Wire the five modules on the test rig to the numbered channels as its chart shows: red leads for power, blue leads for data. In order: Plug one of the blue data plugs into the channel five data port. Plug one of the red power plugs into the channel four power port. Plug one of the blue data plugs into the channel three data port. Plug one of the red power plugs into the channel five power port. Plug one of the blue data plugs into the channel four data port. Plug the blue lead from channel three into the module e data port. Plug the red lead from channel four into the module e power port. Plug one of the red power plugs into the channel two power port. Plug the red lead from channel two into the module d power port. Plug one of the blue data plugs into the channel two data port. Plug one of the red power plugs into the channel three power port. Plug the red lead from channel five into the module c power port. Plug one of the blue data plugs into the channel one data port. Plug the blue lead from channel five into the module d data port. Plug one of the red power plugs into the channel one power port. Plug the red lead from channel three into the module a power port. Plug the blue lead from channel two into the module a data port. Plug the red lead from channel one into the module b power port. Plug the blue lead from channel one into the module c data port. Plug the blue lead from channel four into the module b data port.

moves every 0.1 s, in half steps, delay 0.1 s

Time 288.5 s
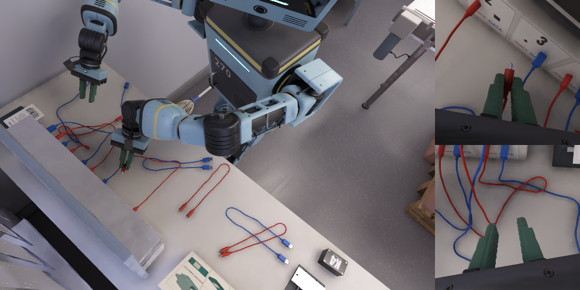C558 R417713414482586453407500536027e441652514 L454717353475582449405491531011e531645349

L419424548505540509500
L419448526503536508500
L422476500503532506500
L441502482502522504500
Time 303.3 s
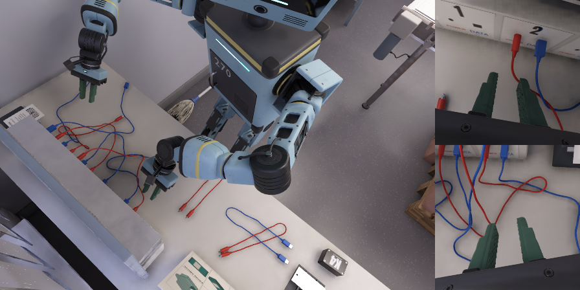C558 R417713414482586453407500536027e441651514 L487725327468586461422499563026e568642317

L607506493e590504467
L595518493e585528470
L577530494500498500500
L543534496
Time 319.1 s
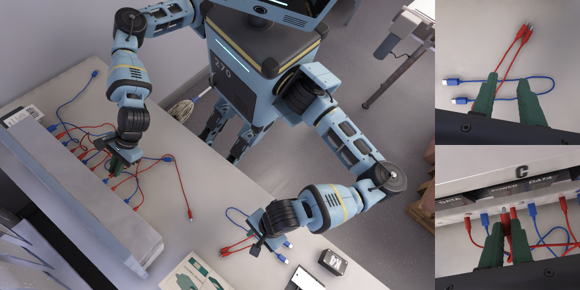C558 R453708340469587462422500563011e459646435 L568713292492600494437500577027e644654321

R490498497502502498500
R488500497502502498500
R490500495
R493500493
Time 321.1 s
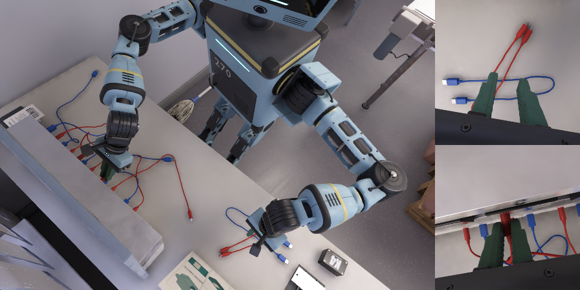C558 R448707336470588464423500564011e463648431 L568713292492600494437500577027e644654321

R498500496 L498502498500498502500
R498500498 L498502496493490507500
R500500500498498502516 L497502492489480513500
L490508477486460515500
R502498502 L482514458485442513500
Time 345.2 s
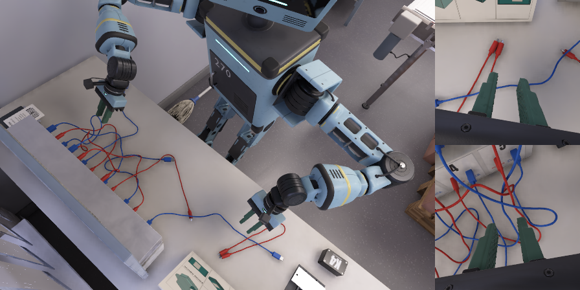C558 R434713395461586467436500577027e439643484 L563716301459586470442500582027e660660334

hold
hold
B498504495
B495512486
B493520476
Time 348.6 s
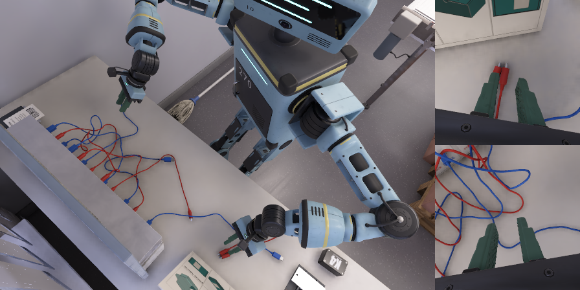C558 R447713409455586477454500589027e472643495 L552736288455587478455500589020e648659297

L517544514
L511538507
L504530502500500500508
L502518498
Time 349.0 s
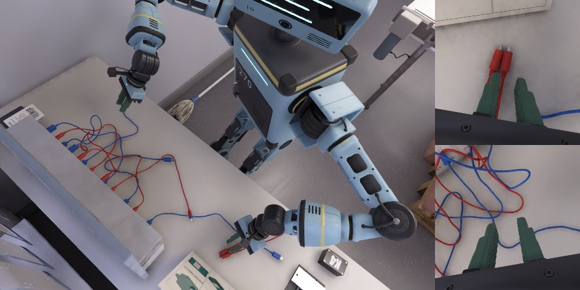C558 R448713409455586477454500589027e472643495 L555744291455587477455500589020e646659296

L503506494500500500513
L505502490
L505502490500500500508
L505500490
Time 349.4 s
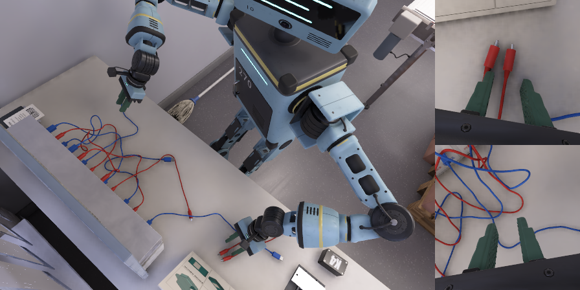C558 R448713409455586476454500589027e472643495 L556746289455586477455500589042e647659296

L505500490
L503498494
L500494498
L500486500
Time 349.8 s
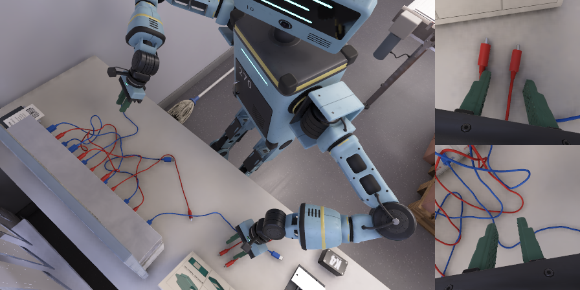C558 R448713409455586477454500589027e472643495 L557745288455587477455500589044e648659297

L498478502500500500490
L488468499
L479464494500498500485
L475468493500500500500
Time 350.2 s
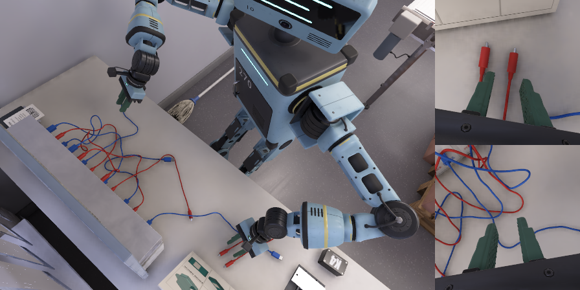C558 R448713409455586476454500589027e472643495 L556741288455587477455500589034e649659297

L480478496
L490488499
hold
hold
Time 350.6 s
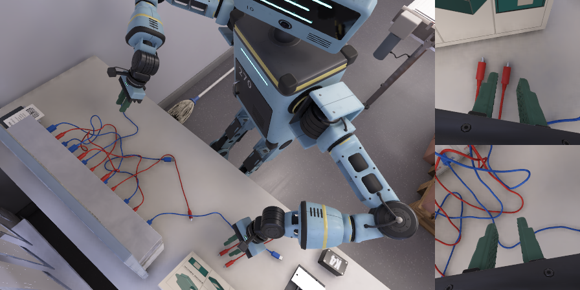C558 R447713409455586477454500589027e472643495 L552736287455587477455500589026e647659296

hold
L492514495500496500497
L487526493500494500495
L487536493500494502500
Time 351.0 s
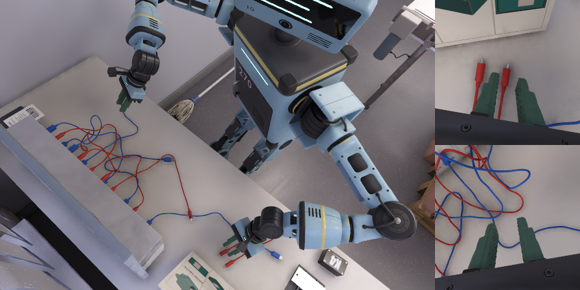C558 R448713409455586477454500589027e472643495 L550738286456587476453500588021e644659295

L492538495
L496534496500498500500
L500524498
L500514500
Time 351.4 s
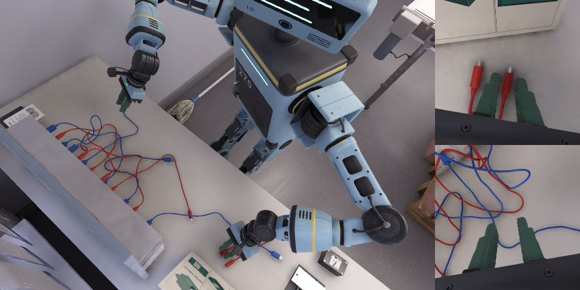C558 R448713409455586477454500589027e472643495 L549745285456586475451500587021e640659293

hold
hold
L500500500500500500478
hold
hold
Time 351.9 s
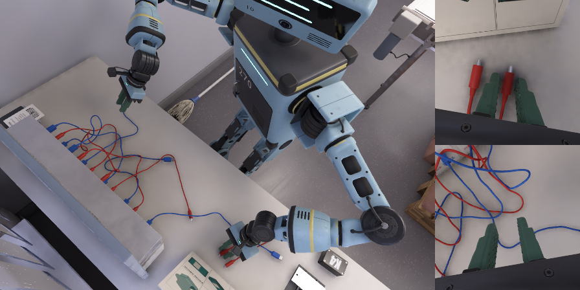C558 R448713409455586477454500589027e472643495 L549746285456586475451500587013e639660293

hold
hold
hold
L500480500
L498460502
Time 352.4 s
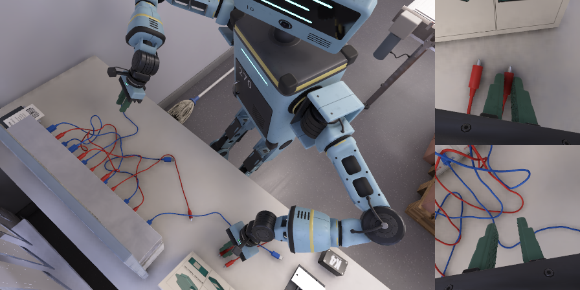C558 R447713409455586477454500589027e472643495 L549745285456586475451500587011e640659293

L483446512500496500500
L463444528498492500500
L437456546498486500500
L420472556500482498500e392490471
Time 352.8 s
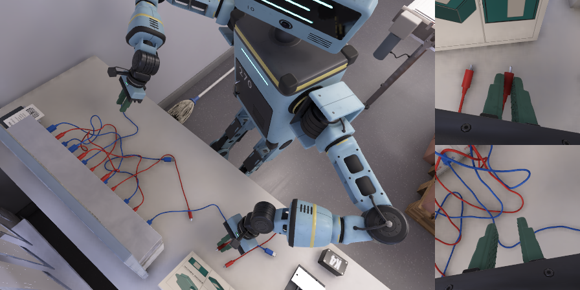C558 R448713409455586477454500589027e472643495 L542734291457586472446500584011e635658291

L410482559500482498500e368488475
L404482557500480500500e361488484
L404486553500480500500
L399482546500480500500
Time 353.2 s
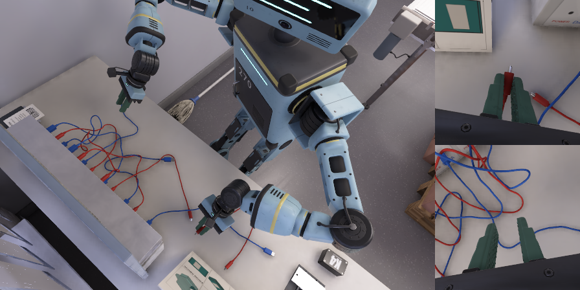C558 R448713409455586477454500589027e472643495 L521730303462586466434500575011e606656288

L398486538502482500500
L400494530500482500500
L417514508500484500500
L435532487500488500500
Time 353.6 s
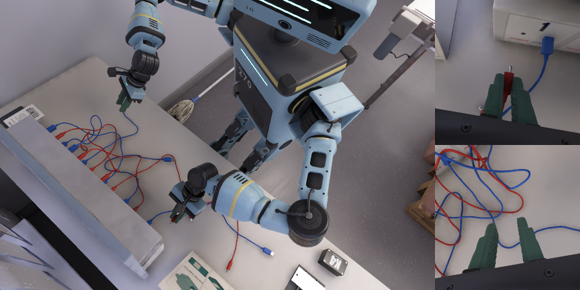C558 R447713409455586477454500589027e472643495 L502728309467586462426500567011e586656292

L458536476
L476528478500498502500
L491516485
L499506494500500500500
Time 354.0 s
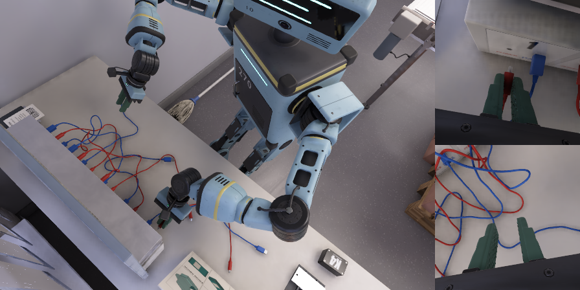C558 R448713409455586477454500589027e472643495 L494735305468586461422500563011e576660295

hold
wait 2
L498500496
L497500492
L497500490
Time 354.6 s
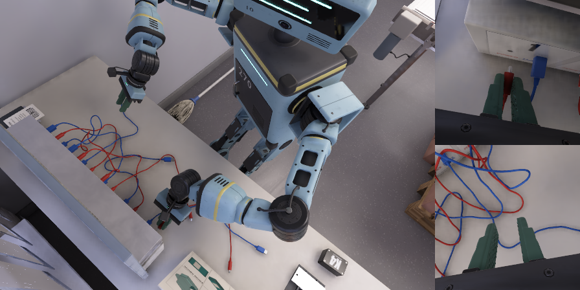C558 R448713409455586477454500589027e472643495 L494735304468587461422500563011e576660295

L497498488
L497498490
L495498489
L495500489
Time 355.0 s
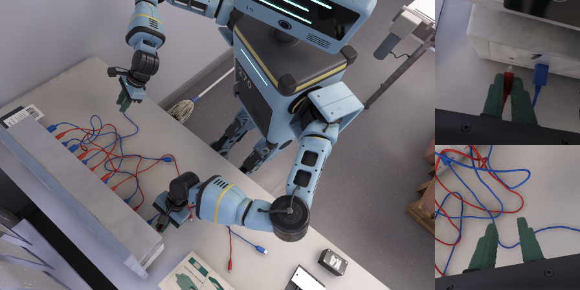C558 R448713409455586477454500589027e472643495 L493735302469587461422500563011e577660295

L493500489
L493500491
L493500491
L493500489
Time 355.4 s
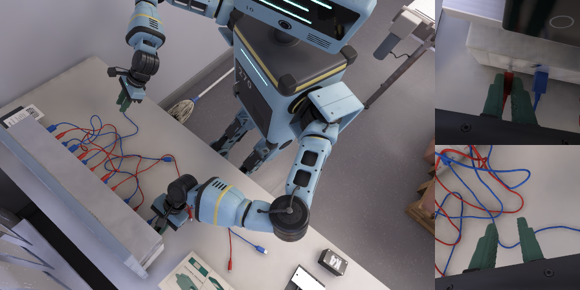C558 R448713409455586477454500589027e472643495 L492735300468587461423500563011e576660295

L491500487
L489500485498498502500
L488500483
L486500480
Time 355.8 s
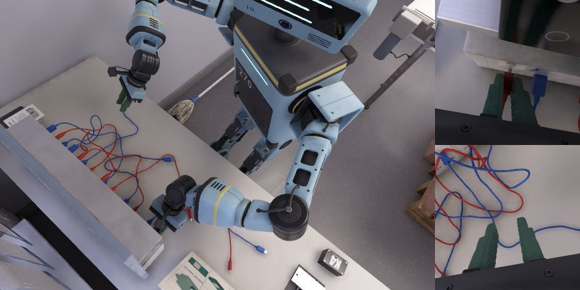C558 R448713409455586476454500589027e472643495 L491735299469587462422500563011e576660296

L484500478e494494503
L482500476
L484500478
R498502498 L498502498500500500500
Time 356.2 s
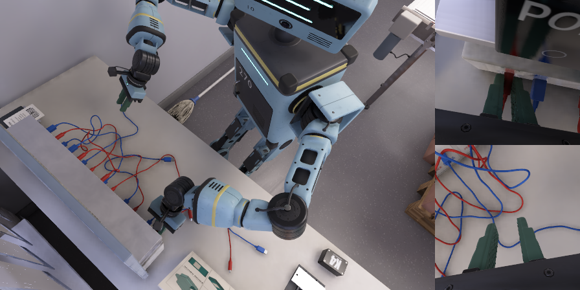C558 R448713410455586476454500589027e472643495 L490735298470588462422500563011e575659296

L498502498498500502500
hold
hold
hold
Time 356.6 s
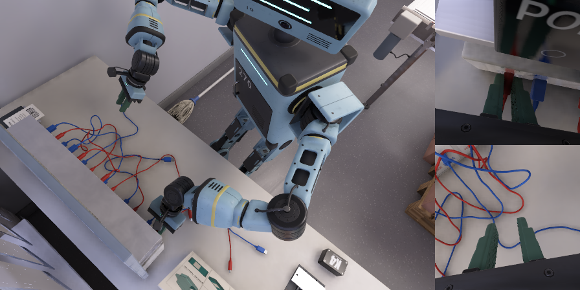C558 R448713409455586476454500589027e472643495 L490735298470587462422500563011e575659296

hold
L498500498498500504500
L500500500498500504516
hold
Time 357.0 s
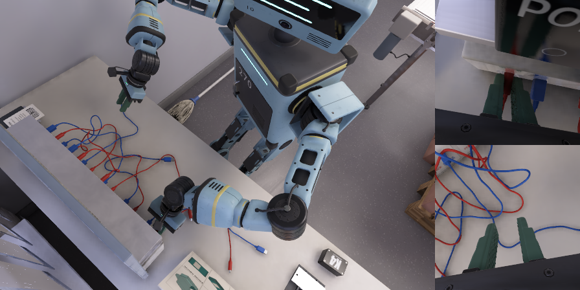C558 R448713409455586477454500589027e472643495 L490735298469587461422500563011e575660296

hold
L502500500
L504498502
L509486509
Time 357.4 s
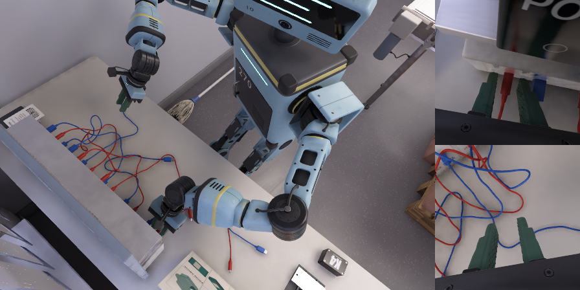C558 R448713409455586477454500589027e472643495 L491735298468586461422500563027e576659296

L516470522500498500500
L530458539500488500500
L543458555500474500500
L552472567500452500500
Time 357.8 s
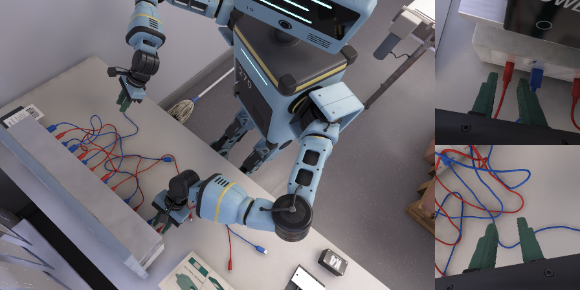C558 R448713409455586476454500589027e472643495 L496728304470586459418500558027e577656295

L555486574500434500500
L557496576500428500500
L557502576500426500500e442512534
L551514569500428498500
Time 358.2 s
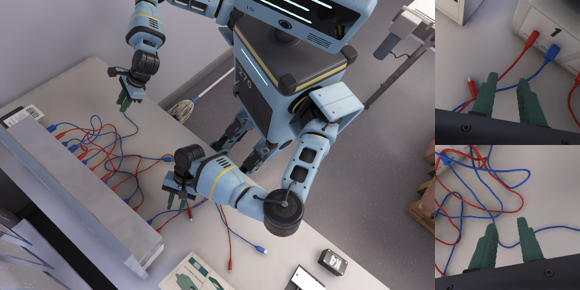C558 R448713409455586477454500589027e472643495 L507725320491586450401498515027e567658300

L542522559500434498500e452518533
L527534535500454498500e465510525
L511536513500476500500e480508514
L502524502
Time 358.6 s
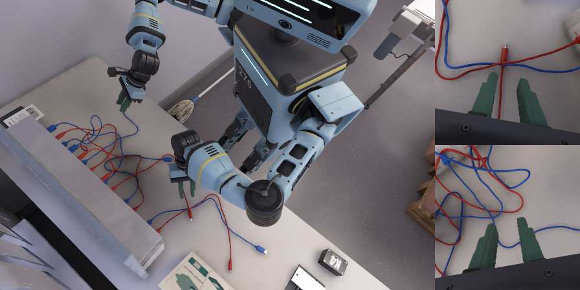C558 R448713409455586477454500589027e472643495 L514731330512586451403499475027e560661305

L500508500500498500500
hold
hold
L501522494500500500497
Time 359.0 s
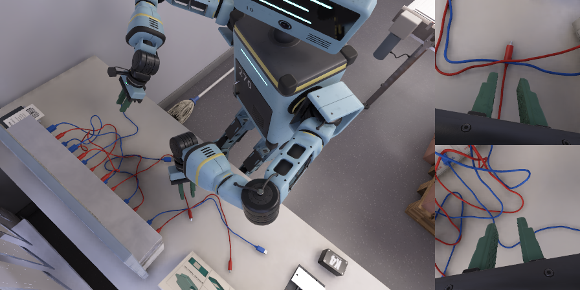C558 R448713409455586476454500589027e472643495 L515732330513586451404498472027e559661306

L503542488498500498500
L503552488498500498497
L501548492
L503538490
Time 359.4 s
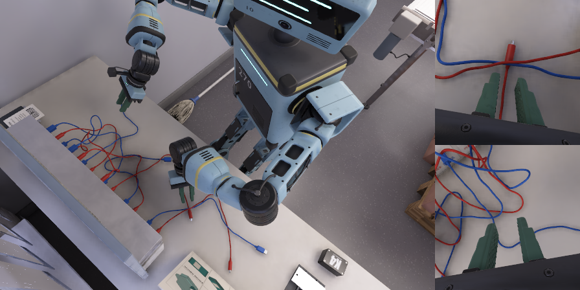C558 R448713409455586477454500589027e472643495 L515740328514586450404499472022e559665306

L505524486
L506512482
L506506480
L504502478
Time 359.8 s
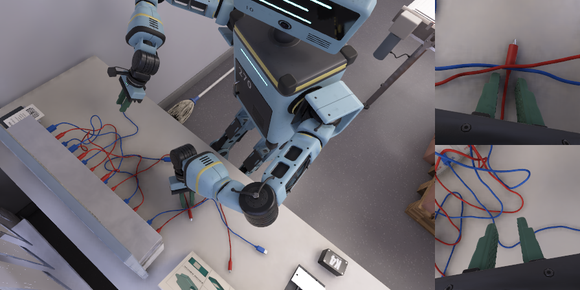C558 R448713409455586476454500589027e472643495 L516746326514586450404499472022e560668306

L506500477
L507502475
L506502477
L506502477
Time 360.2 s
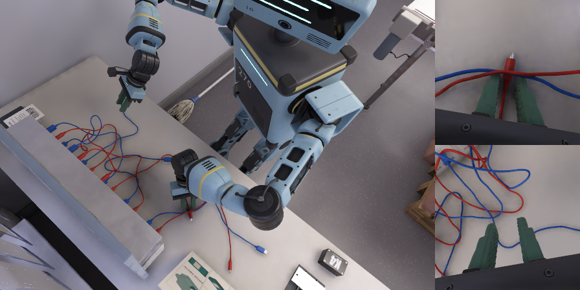C558 R448713409455586476454500589027e472643495 L517746321514586450404499472022e563667303

L506502479
L504502484498500500478
hold
hold
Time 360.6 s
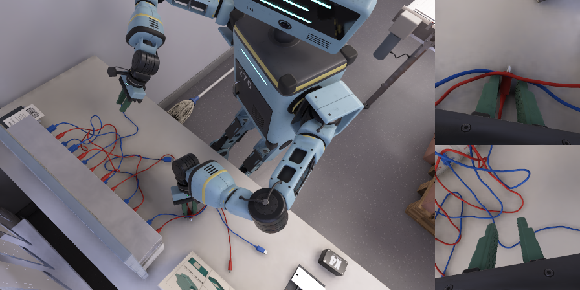C558 R448713409455586476454500589027e472643495 L518746317514585450404499472012e566667302

hold
hold
hold
L496488516
